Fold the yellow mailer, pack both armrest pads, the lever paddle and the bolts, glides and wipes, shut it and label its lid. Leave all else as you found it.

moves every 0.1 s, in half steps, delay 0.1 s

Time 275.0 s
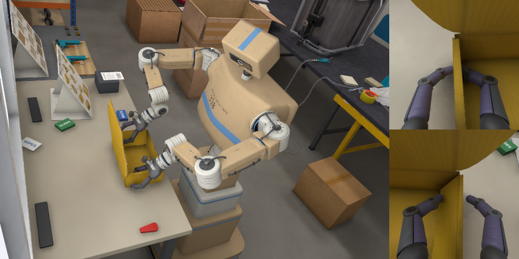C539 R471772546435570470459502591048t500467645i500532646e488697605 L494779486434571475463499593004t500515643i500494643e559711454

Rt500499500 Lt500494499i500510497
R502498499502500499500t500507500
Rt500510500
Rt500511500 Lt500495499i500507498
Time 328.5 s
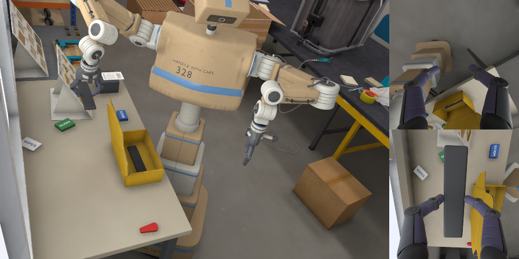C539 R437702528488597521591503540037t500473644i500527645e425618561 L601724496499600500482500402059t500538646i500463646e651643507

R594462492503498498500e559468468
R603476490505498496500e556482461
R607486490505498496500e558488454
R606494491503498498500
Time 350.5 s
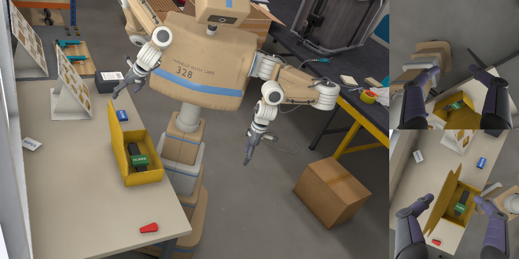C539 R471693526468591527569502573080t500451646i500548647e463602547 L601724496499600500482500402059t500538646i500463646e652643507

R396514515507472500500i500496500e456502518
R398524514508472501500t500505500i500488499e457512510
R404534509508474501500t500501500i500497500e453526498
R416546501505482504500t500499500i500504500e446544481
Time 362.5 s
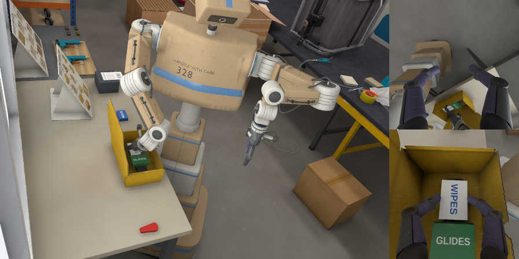C539 R490772533476578557592500538050t500466645i500533646e482675520 L601724496499600500482500402059t500538646i500463646e652643506

Rt500492500i500508500
Rt500492501i500508501
Rt500496501i500505501
hold
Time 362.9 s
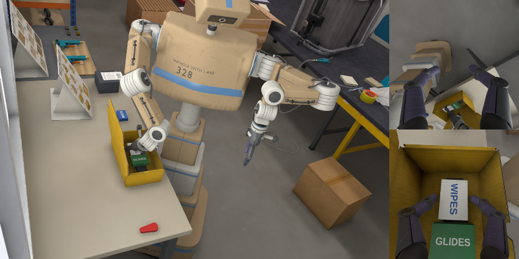C539 R490773533476579557592500538064t500459646i500540646e482675520 L601724496499600500482500402059t500538646i500463646e652643507

hold
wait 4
R500470503497502500500
R500444503493506498500t500496500i500504500
R497444502485512496500
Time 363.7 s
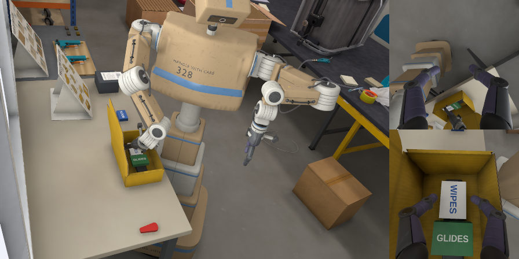C539 R490770533476579556593501538067t500458646i500542647e481673520 L601724496499600500482500402059t500538646i500463646e652643507

R500454503479516496500t500494500i500505500
R502462503478518494500i500504500
R503462500478518494500t500494500i500506500
R503462500478518494500
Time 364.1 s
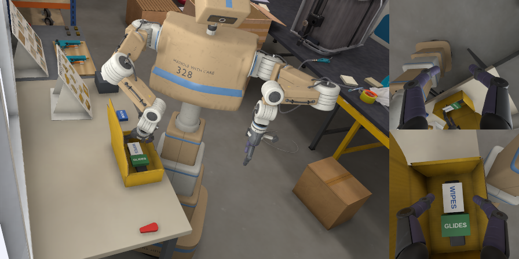C539 R491759532486588544597503525078t500452646i500547647e465663519 L601724496499600500482500402059t500538646i500463646e652643507

R504462502477518492500t500495500i500505500
R502462503477518492500t500496500i500504500
R502466503480518493500
R502480503489512496500
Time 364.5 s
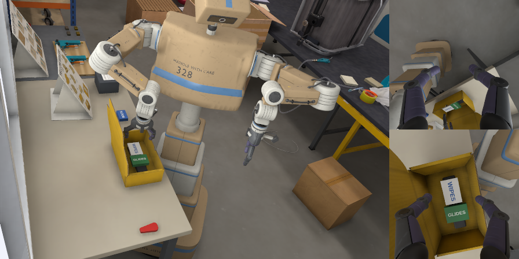C539 R492752532494595531599502514088t500447646i500552647e453656523 L601724496499600500482500402059t500538646i500463646e652643507

hold
R500498503500500500500
R500498503
hold
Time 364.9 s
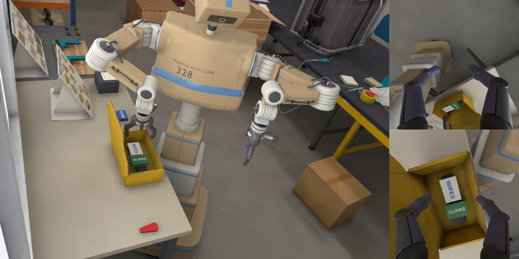C539 R492750532497597526600500508091t500445646i500553647e449655524 L601724496499600500482500402059t500538646i500463646e652643507

B500501496
B500504487
B500507478
B499510469
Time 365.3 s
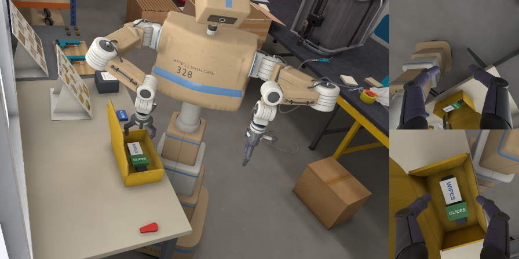C539 R492750533498596526600500506091t500445646i500553647e449655526 L600724495499600500480500402059t500538646i500463646e651643505

B499513460
B500515452
B500518444
B500520438
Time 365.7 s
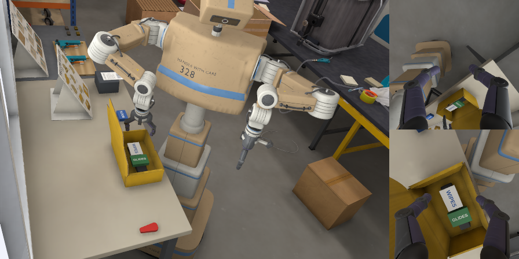C539 R492750539501596526600500495091t500445646i500553647e448655537 L595724489499600500469500405059t500538646i500463646e646643492

B500521432
B500522428
B500524425
B500525422
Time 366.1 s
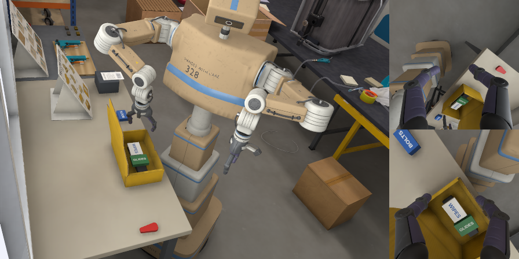C539 R493750551507596525596500472091t500445646i500553647e449655557 L581724478499600501448500415059t500538646i500463646e634643472

B500525419
B500525419
B500525421
B501525423
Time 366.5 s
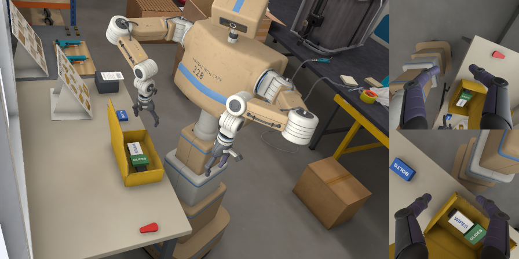C539 R497750563513596523586500449091t500445646i500553647e456655579 L565724471499600501429500430059t500538646i500463646e615643452

B501524425
B500522430
B500519437
B500518443
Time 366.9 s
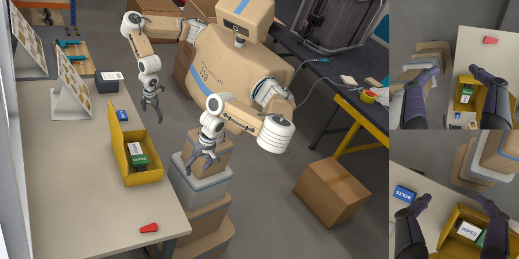C539 R503750572518596519573500431091t500445646i500553647e467655598 L549724467500600501415500448059t500538646i500463646e593643438

B499516449
B499514456
B500511464
B500508473
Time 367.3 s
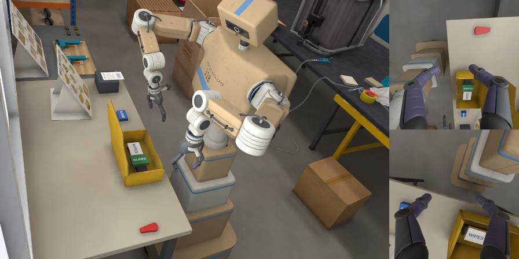C539 R508750578520596516562500421091t500445646i500553647e477655609 L539724468500600501408500461059t500538646i500463646e576643432

R500498503 B500506483
B500503492
hold
hold
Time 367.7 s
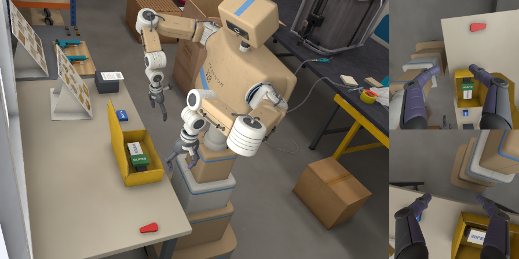C539 R510750580521596516558500419091t500445646i500553647e481655613 L535724468500600501406500465059t500538646i500463646e570643430

hold
hold
R462498523492506513500 L496510491500516500500e500500500
R425500546485510526500 L490524480500530500500e502500499
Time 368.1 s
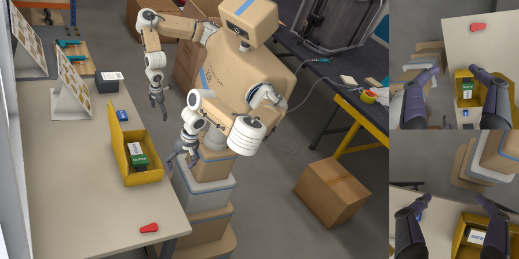C539 R510750580521596516558500419091t500445646i500553647e481655613 L535724468500600501406500465059t500538646i500463646e570643430

R410502557482512529500 L486526478498536501500e500498500
R413508558482514529500 L486524478498536501500e498496501
R412512553483514530500 L488524477500536500500e498496501
R414516549484512532500 L488524477500534500500e495496504
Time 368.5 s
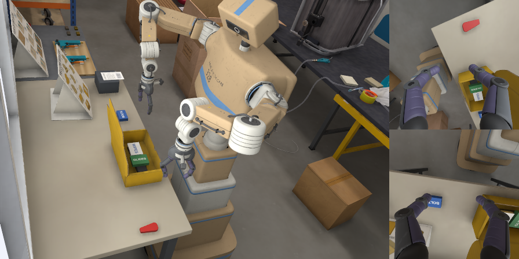C539 R491751590502600502550501414091t500445646i500553647e481653633 L532730463500600501401500489059t500538646i500463646e570643430

R426522541484510529500 L488524477500534503500e494500505
R438526534486510525500 L486524478500536503500
R456520525490508517500 L488526477498536501500
R475508514496504511500 L488528477498536501500
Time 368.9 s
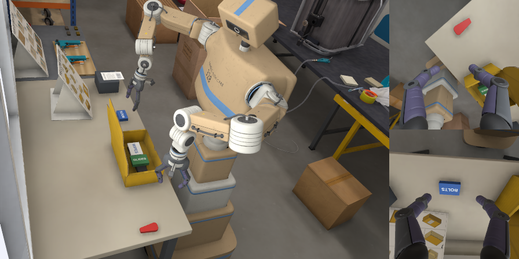C539 R473757600480598492542501409091t500445646i500553647e485657650 L528736457501600501402500520059t500538646i500463646e569643430

R491502504498502507500 L489528476501534502500
R497502500 L492526476501534502500
L492526476498536501500
L488526477498536501500
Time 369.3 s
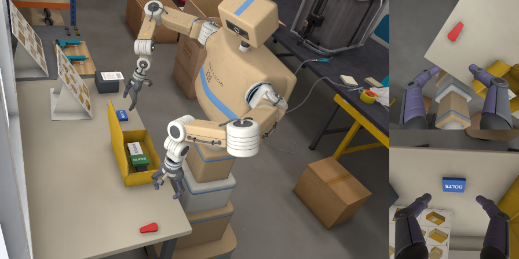C539 R470758601477597490541500409091t500445646i500553647e487659653 L526742452501600501409500542059t500538646i500463646e568647430

L488526477500536500500
L488526477501536502500
L488526477500534503500
L489524478498534501500
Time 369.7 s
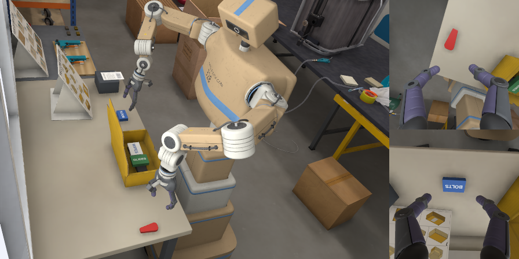C539 R470759601477597490541500409091t500445646i500553647e487659653 L522750446501600501426500568059t500538646i500463646e566650431

L486522478498536501500
L485524476498534501500e486526505
L489524478500532503500e492530503
L493522480501528502500e491524502
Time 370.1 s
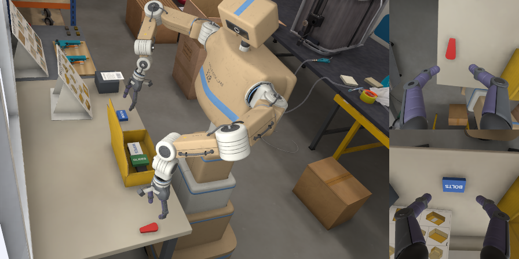C539 R470759601477597490541500409091t500445646i500553647e487659653 L519756441501600500447500585059t500538646i500463646e563654432

L496512488500518500500
L498504494498510501500
L500498497
L504500499500502500500
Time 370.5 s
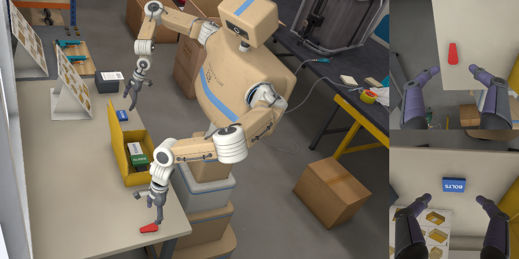C539 R470759601477597490541500409091t500445646i500553647e487659653 L518758438501600501457500591059t500538646i500463646e562657433

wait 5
R503496500
hold
hold
R503498500
hold
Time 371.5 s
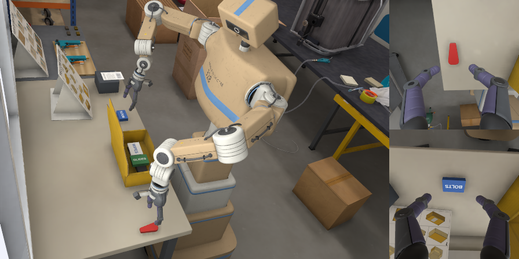C539 R470758601477597490541500409091t500445646i500553647e487659653 L518759438501600501458500591059t500538646i500463646e562657433

R502502499 L503502500
R493528498 L502528499498498501500
R485556494500502500500 L500556497498496501500
R482564493 L500564497500496500500
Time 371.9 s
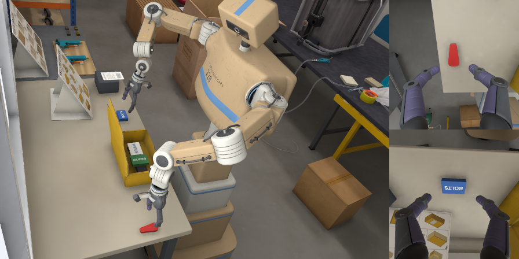C539 R469761601477597490541501409091t500445646i500553647e486661652 L518762438501600500458500591059t500538646i500463646e561659433

R485560494 L500562497500496500500
R488552494e501544484 L502556499
R490546497 L503550500
R494526499 L503528500
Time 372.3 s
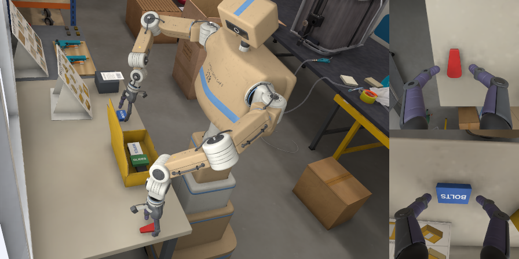C539 R465777599477597491540501408091t500445646i500553647e486671647 L517777437502600500455500589059t500538646i500463646e558669437

hold
Ri500501500
Li500499501
Rt500508500i500495500 Lt500494500i500505501
Rt500513500i500488500 Lt500488500i500512501
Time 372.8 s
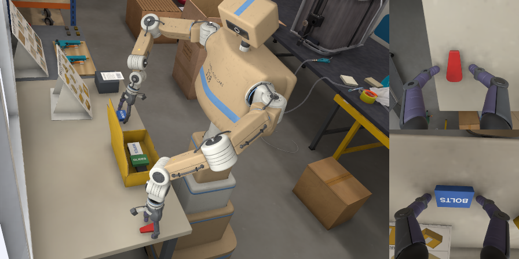C539 R465779599477597490540500408091t500446646i500553647e486673647 L517779437501600500455500589059t500538646i500463646e558671438

hold
Rt500501500i500492500 Lt500488500i500512500
Rt500513499i500475497 Lt500495500i500513499
Rt500526495i500459490 Lt500495500i500513499
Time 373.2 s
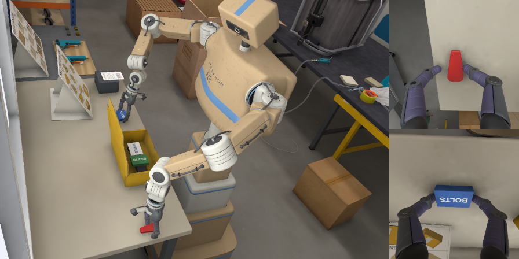C539 R465779599477597490540500408071t500456646i500544647e486673647 L518779436501600499455501589042t500525646i500466647e557671438

Rt500532492i500455485 Lt500494499i500509498
Rt500529493i500461488 L503502500501500502500t500481494i500524492
Rt500522496i500470493 Lt500472487i500537482
Rt500514498i500479497 Lt500474488i500533484
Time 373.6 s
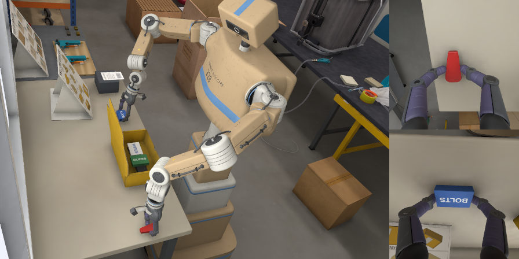C539 R465779599477597490540500408063t500459646i500539646e486673647 L517779437501600500456500590026t500520645i500477645e558671438

Rt500509499i500487499 L504500499t500477490i500531486
Rt500517497i500475495 Lt500472487i500537481
Rt500529493i500460487 Lt500471486i500539479
Rt500535490i500452482
hold
R504492502 L506492498
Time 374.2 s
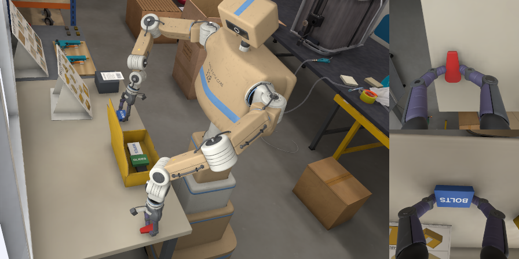C539 R465779599477597490540500408063t500460646i500539646e486673647 L517779437500600500455500590023t500517645i500478645e558671438

R507482502i500452482 L506482498
R510460503i500452481 L504458502t500474487i500537481
R515434506 L502432503t500480491i500529487
R519418508 L504416502t500486495i500521493
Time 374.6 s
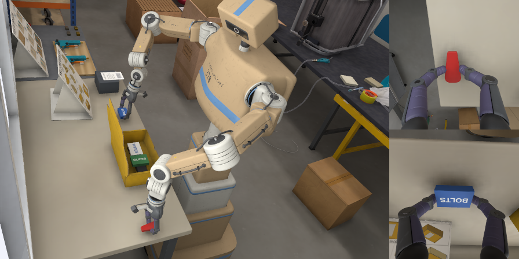C539 R466773599477597490540500408063t500460646i500539646e486671649 L517773437500600500455500589023t500517645i500478645e559668436

R520418510 L506416501t500483493i500525490
R516434508 L506434501t500479491i500529488
R508470504 L504470502t500476489i500533485
Lt500477489i500532485
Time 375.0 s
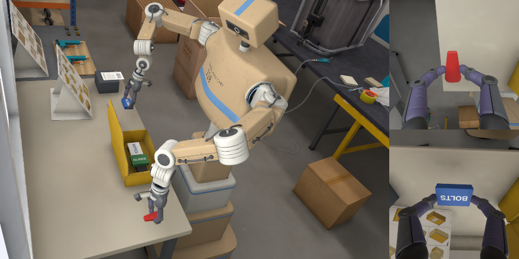C539 R469759601476597490540500408063t500460646i500539646e488662655 L518759437500600500455500589023t500517645i500477645e563658432

Lt500484493i500524491
R503496500 L503496500t500488495i500519493
R507488480 L506492521500502500500
R511476444e474484442 L506484558500504500500t500487495
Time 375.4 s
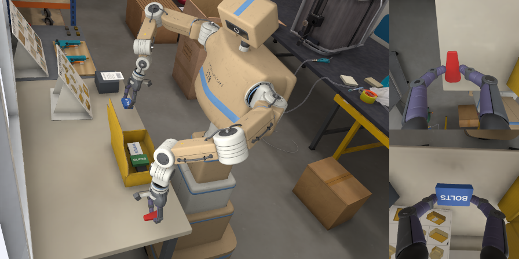C539 R469758601477597490540500408063t500460646i500539646e488662654 L518758437501600500455500589023t500517645i500477646e563657432

R512470419e468480414 L507480582500506500500
R513468408500502500500e471480402 L511476592500506500500
R516470408 L513476588500506500500t500485494i500521492
R518472407 L510478580502506499500t500482493i500526490
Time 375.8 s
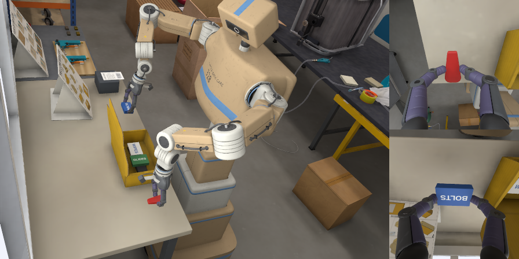C539 R471752582477597490539500408063t500460646i500539646e482658638 L520754455500600499459500591024t500517645i500477646e560655434

R520482410 L507484560502504499500t500483493i500524491
R521490414 L505490536t500487495i500519494
R524496412 L504494519
R527498412500502500500 L503496508
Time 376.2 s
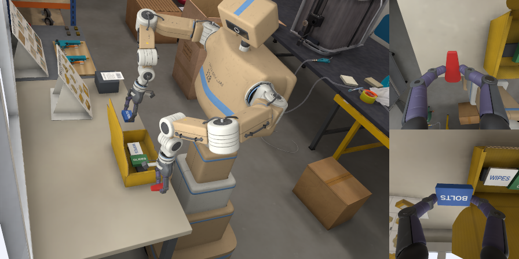C539 R475749565477597490539500408063t500460646i500539646e480657617 L521752466500600500462500592024t500517645i500477646e556653438

R529502408e524504402
R529508408 Li500520493e495498506
R525510414
R521510422498500501500
